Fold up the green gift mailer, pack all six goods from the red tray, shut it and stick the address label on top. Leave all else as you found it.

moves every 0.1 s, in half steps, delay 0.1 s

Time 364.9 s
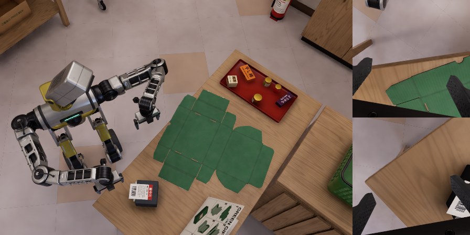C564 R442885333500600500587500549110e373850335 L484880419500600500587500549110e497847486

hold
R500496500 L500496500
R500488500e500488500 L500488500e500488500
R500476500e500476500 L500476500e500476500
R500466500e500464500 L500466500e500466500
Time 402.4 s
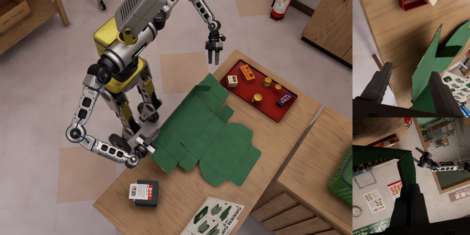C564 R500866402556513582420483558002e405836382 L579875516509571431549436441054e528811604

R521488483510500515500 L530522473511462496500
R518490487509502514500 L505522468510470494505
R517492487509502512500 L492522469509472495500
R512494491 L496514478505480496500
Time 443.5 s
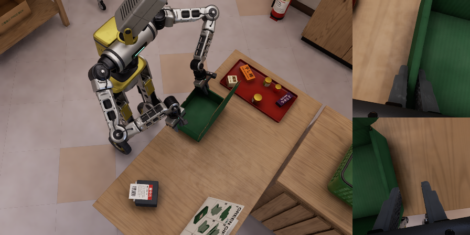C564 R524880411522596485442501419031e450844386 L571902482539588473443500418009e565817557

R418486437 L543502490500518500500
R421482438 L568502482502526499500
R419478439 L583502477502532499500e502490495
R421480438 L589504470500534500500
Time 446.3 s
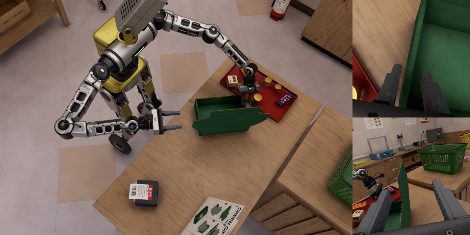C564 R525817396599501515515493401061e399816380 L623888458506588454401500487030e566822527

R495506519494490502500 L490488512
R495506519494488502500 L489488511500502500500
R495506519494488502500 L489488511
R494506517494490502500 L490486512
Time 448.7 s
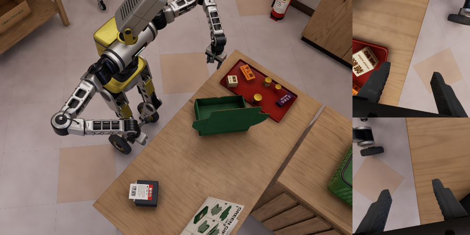C564 R472870387506600507582499443061e397806380 L575871511500600500419500559060e555805580

L500500500
hold
hold
hold
B499500499
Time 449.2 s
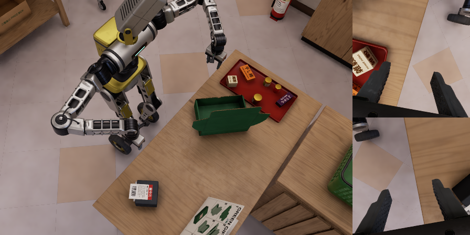C564 R469870384500600500581500441061e397806380 L575871512500600500419500559060e555805580

B494500495
B485500489
B475500482
B465501476
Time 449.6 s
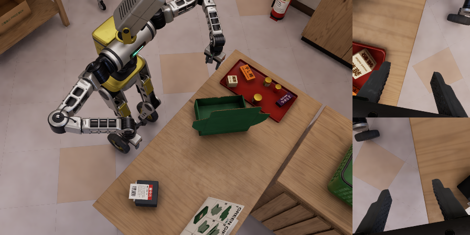C564 R463870386500600501579500439061e394806383 L572872511500600500420500560060e554805580

R496498501 B457501470
B450502465
B444502460
L499500498 B438502456
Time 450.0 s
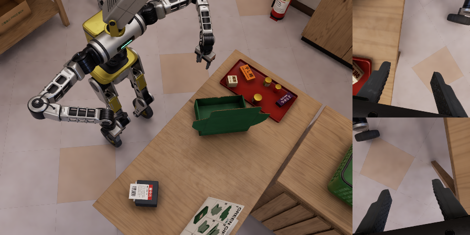C564 R437870397500600501573500432061e370806399 L558871512500600500426500568060e547805581

B434503453
R498500501 B432503451
B431503450
B431503450
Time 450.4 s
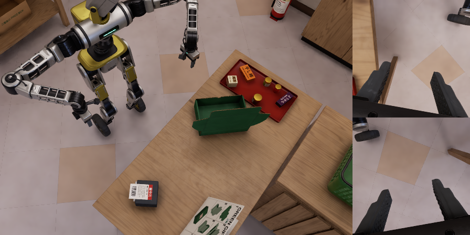C564 R400870419501600500563500422061e335806429 L536871514500600500437500577060e535805585

B432504451
B434503453
B438503456
L500500500 B444502460
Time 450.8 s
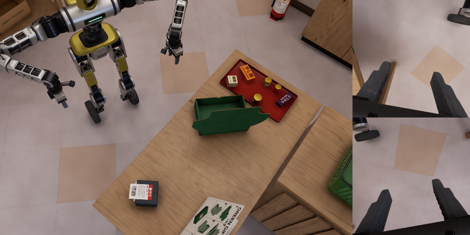C564 R367870446501600500551500414061e303806466 L515871521500600500448500586060e524805590

B451502464
B458501470
R501500497501500502500 L502500499 B466501476
B475500482
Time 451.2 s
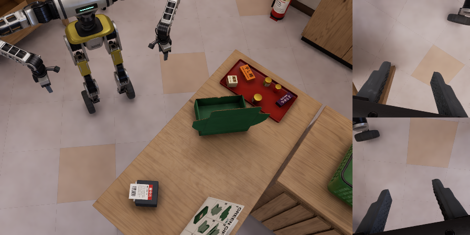C564 R346870467501600500542500409061e283806496 L500871527500600500457500591060e517805596

R503502497 L502502499 B484500488
L502502499
B499500504
R502500499 B501500512
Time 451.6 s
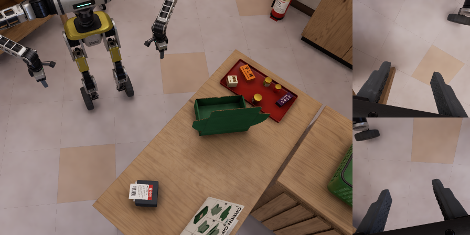C564 R340870473500600500539500408061e277806507 L497871529500600500460500592060e514805598

B500500520
B500500528
R502500499 L501500502 B500500536
B500500543
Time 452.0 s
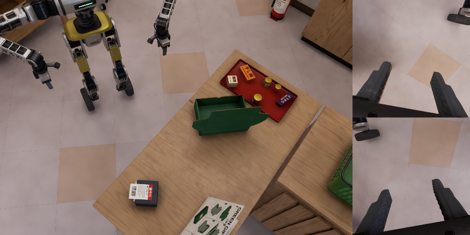C564 R348870470500600500546500411061e282806501 L500871537500600500454500589060e513805605

B499500550
B499500556
L501500502 B500500562
R502500499 B500500568
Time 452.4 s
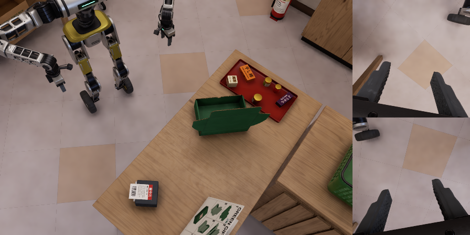C564 R366870466500600500559500419061e295806487 L506871556500600500441500581060e509805624

B500500573
B500500576
B500500579
R500500500500498500500 B500500582
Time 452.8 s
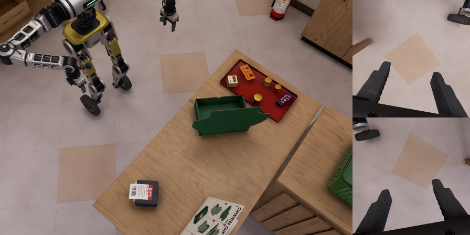C564 R393870465500600500575500434061e318806470 L509871583500600500424500566060e497805650

B500500583
B500500583
B500500583
B500500583
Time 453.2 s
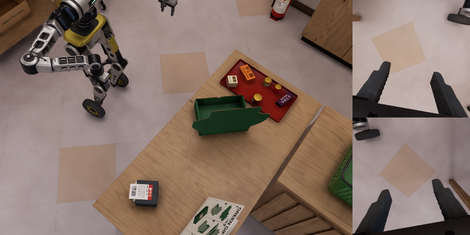C564 R422870471500600500590501456061e348806457 L506871614500600500411500545060e477805675

B500500581
B500500578
B500500574
B500500570
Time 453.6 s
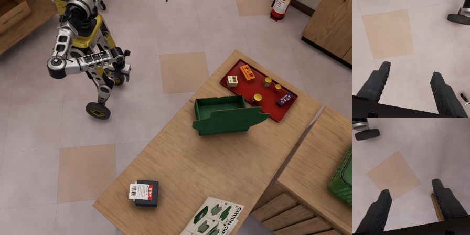C564 R447870483499600500598501478061e380806452 L495871642500600500402500522060e452805695

B500500566
B500500560
B500500554
B500500547
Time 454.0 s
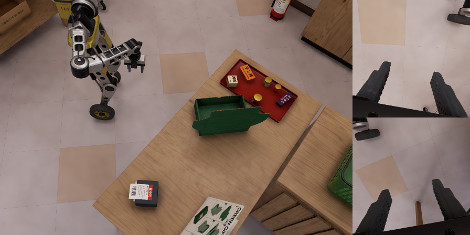C564 R465870497499600500600501497061e406806454 L481871662500600500400500503060e429805707

R497500499 B500500540
B500500532
B500500524
L501500497 B500500516
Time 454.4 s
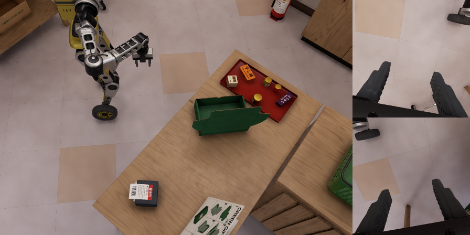C564 R474870507500600500600500508061e421806457 L472871673500600500400500492060e413805711

R499500498500502500500
B502500500
B508500493
B515500487
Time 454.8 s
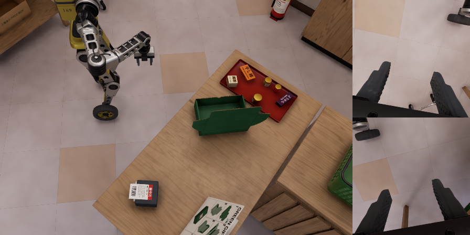C564 R476870508500600500600500509061e425806458 L471871674500600500400500490060e410805712

B523500480
B529499475
L504500499 B536499469
B542498464
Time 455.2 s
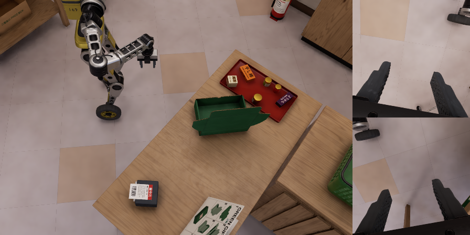C564 R481870503500600500600500503061e427806457 L487871669500600500400500497060e426805711

B548498458
B553498454
R499500498 B558498449
B562497446
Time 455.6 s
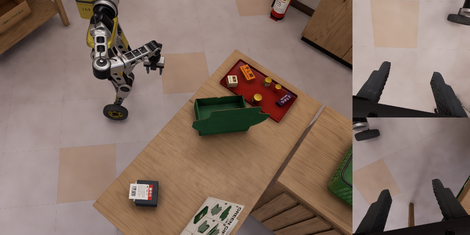C564 R491870492500600500599500490061e431806453 L519871656500600500400500510060e461805705

B565496443
B568496440
B571496438
B572496437
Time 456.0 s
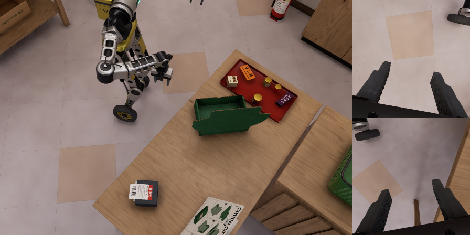C564 R502870475500600500596500473061e436806448 L558871631500600500404500527060e509805691

B573496436
B573496436
B572496437
L499500498 B570495438
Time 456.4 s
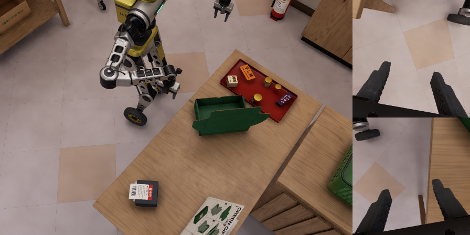C564 R511870455500600500589500455061e441806441 L596871598500600500411500545060e559805665

B568496440
B566496443
B563497446
B558497449
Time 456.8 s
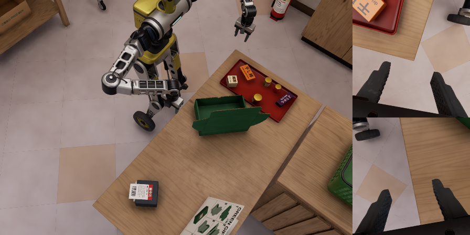C564 R515870434500600500580500440061e444806433 L624871560500600500420500560060e600805632

B553498453
R498500501 B548498457
B543499463
L501500502 B536499468
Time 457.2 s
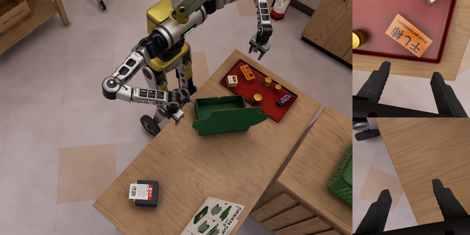C564 R516870418500600500571500429061e445806427 L641871528500600500429500570060e629805602

B530499474
L499498503 B523500480
B516500486
R503500501 L499500503 B509500492
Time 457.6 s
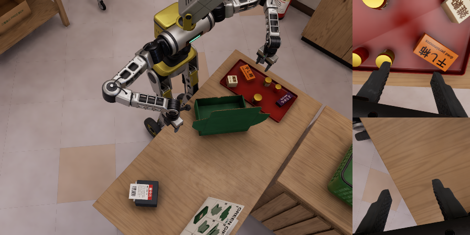C564 R516870410500600501566501424061e446806423 L648871510500600500434500575060e643805583

hold
hold
L501500502
hold
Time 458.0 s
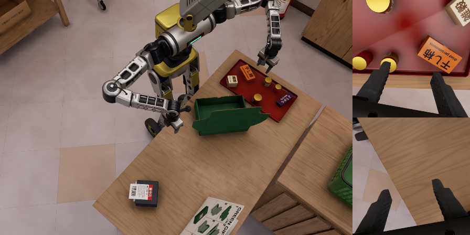C564 R516870409500600500565500424061e446806422 L649871509500600500435500576060e645805579

hold
hold
R500502500
R500508500e500508500 L500498500e500506500
R500516500e500518500 Le499514503
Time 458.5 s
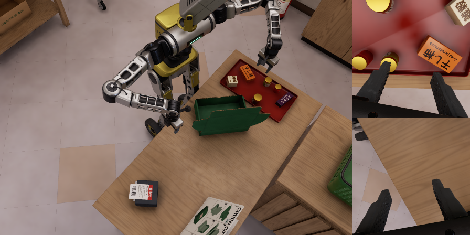C564 R516871409500600500565500424061e446806422 L649871509500600500435500576060e645805580

R500522500e500524500 Le499518503
R500526500e500528500 Le499522503
R500532500e500530500 Le499524503
R500536500e500532500 Le499526503
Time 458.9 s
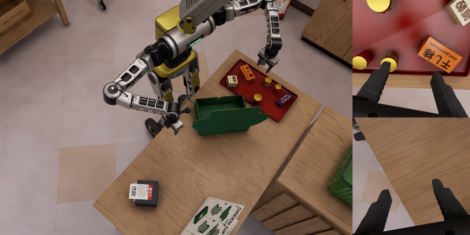C564 R516876409500600500565501424061e446810422 L649871508500600500435500576060e645809580

R500538500e500532500 Le498524501
R500542500e500538500 Le498528501
R500542500e500544500 Le499534498
R500542500e500542500 Le499532498
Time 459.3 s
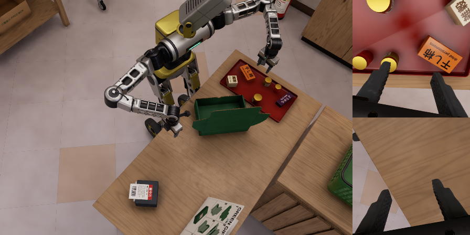C564 R516885409500600500565500424061e446818422 L649871509500600500435500576060e644814580

R500540500e500540500 Le499530498
R500536500e500540500 Le499530498
R500534500e498540501 Le499530498
R500530500e498538501 Le499528496
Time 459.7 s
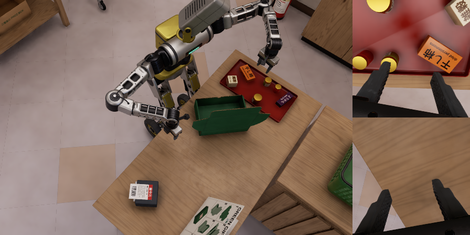C564 R516893409500600500565501424061e446827422 L649871508500600500435500576060e644821580

R500524500e500530500 L500502500
R500518500e500520500 Le501514497
R500514500e500510500 Le501508497
hold
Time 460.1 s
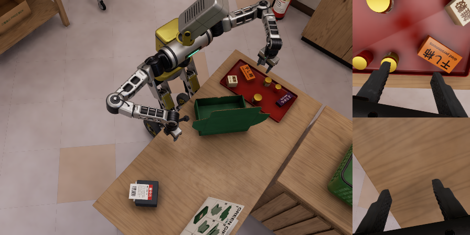C564 R516898409500600500565501424061e446833422 L649871508500600500435500576060e644826580

hold
hold
hold
L529526487500514500503
L560552473500528500506
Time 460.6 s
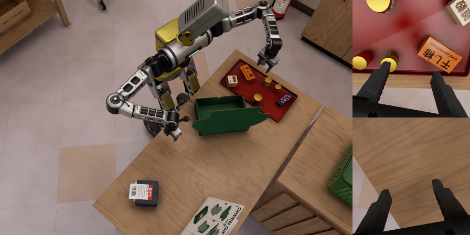C564 R516898409500600500565500424061e446834422 L649871509500600500435500576060e644826580

L574562465500534500500
L574558463499534498500
L573556466499534498500
L573554468500534500500
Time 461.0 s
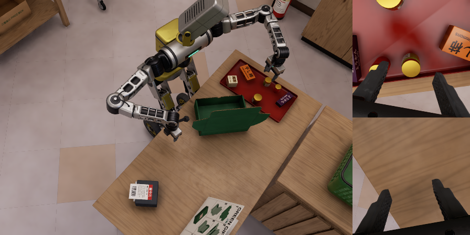C564 R516898409500600500565500424061e446834422 L663883502500600500453500588066e647828572

L574554469498534501500
L570548471497532499500
L545530483499522498500
L517510494499508498500
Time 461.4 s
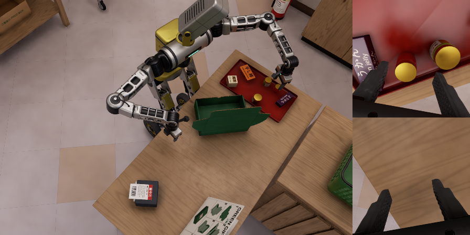C564 R516898409500600500565500424061e446834422 L678894496499600500476500597066e649832561

hold
hold
R500500500 L499518503
L498538507e500506504
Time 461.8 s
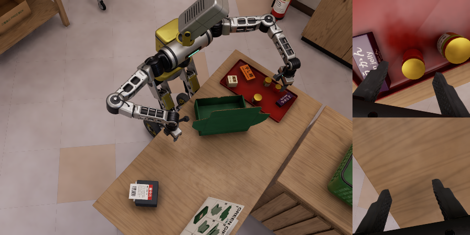C564 R516898409500600500565500424061e446834422 L680895495500600500479500598066e649832559

L500546506
L500538500
L499528498
L500518500
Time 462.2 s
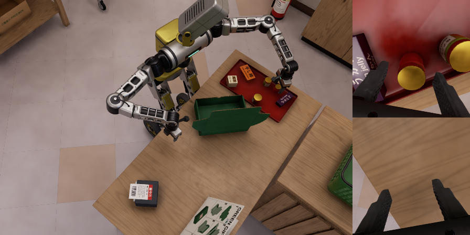C564 R516898409500600500565500424061e446834422 L680904496500600500479500598066e649834559

L501510502
hold
L500500500
L500500500500500500467
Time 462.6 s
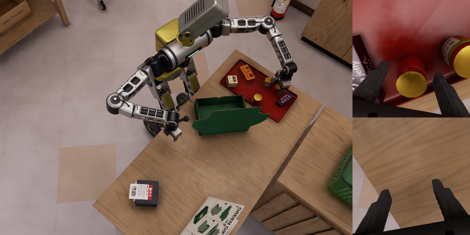C564 R516898409500600500565500424061e446834422 L680906496500600500479500598066e649835559

hold
hold
hold
L500494500
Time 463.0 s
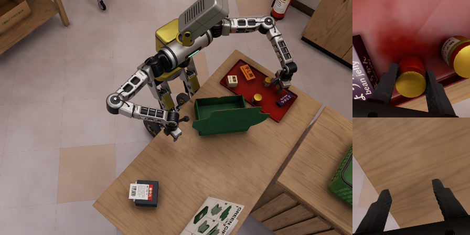C564 R516898409500600500565500424061e446834422 L680906496500600500479500598039e649835559

L500472500500500500493
L499446498500500500504
L497432499
L498432501
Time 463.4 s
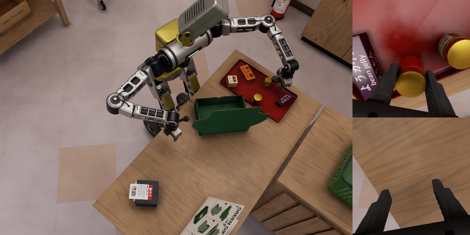C564 R516898409500600500565500424061e446834422 L680899496500600500479500598038e649833560

L498458501
L500486500
hold
hold
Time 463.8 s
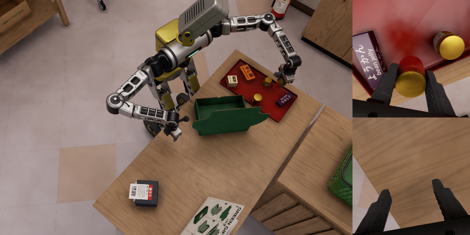C564 R516898409500600500565501424061e446834422 L680891496500600500479500598038e649831561

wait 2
L477466490
L452438476500502500500
L430448463e496472491
L416482453500502500500
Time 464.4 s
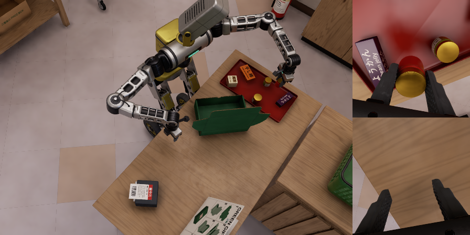C564 R516898409500600500565500424061e446834422 L675885493500600500480500598038e649828561

L409498447
L406500444
L404500445501502502500
L405498447e494484446
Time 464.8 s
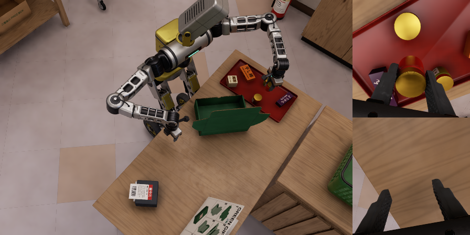C564 R516898409500600500565500424061e446834422 L656882482501600500481500598038e648825554

L405496449498502501500
L403498449
L406502450500502500500
L409504452
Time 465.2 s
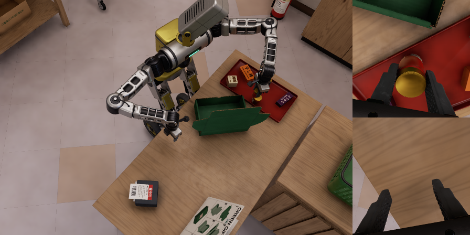C564 R516898409500600500565500424061e446834422 L636882471500600499482501598038e647822542

L408502450
L408500450498502501500e472490427
L408500450e466486427
L407500452500502500500e462490429
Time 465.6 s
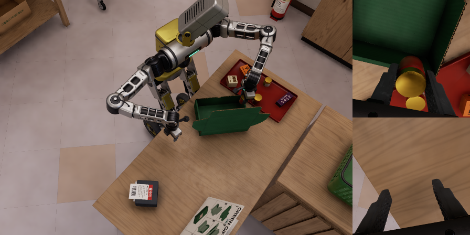C564 R516898409500600500565500424061e446834422 L616883460501600500483500599038e642821527

L404500451500502500500e454494425
L401500448e447496424
L400498446498502501500e438496423
L402498445
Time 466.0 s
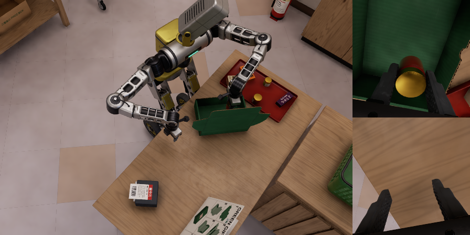C564 R516898409500600500565501424061e446834422 L595883449501600500484500599038e632819510

L406502446500502500500
L412514450
L430546463498502501500
L451576474
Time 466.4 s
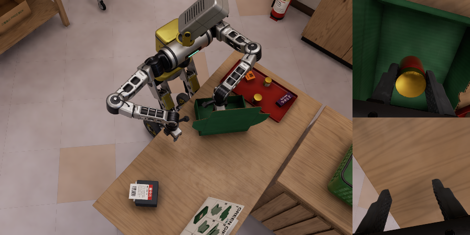C564 R516898409500600500565500424061e446834422 L575884438501600500486500599038e617820495

L475588486
L490584495
L498564501
L501540502
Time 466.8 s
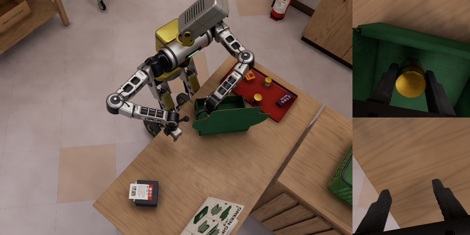C564 R516898409500600500565500424061e446834422 L568901434500600500486500599038e612830489

L502520499
L500510500500500500514
L500504500500500500510
L500502500
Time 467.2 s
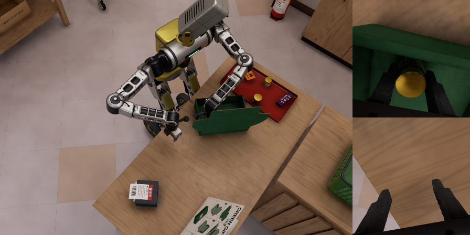C564 R516898409500600500565500424061e446834422 L568906434500600499486501599044e611833489

hold
hold
hold
L504454500
